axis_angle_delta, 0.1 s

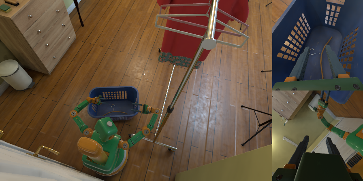R 393 -139 585, -6 99 -14, -80 -13 -58, 48. L 478 198 315, 48 -47 -74, -70 -72 1, 44. Camera -226 -329 1995, 49 13 -86, 31 -95 3

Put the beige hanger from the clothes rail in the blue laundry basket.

done
